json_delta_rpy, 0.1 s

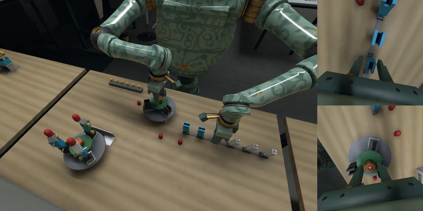R 415 -50 114, 0 0 -100, 100 -9 0, 40. L 481 231 47, 1 0 -100, -100 -1 -1, 41. Base. Camera 825 109 615, -58 -23 -79, -35 94 -2

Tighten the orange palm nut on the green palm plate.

{"right": {"rotation": {"roll": 0.0, "pitch": -0.2, "yaw": 12.1}}}
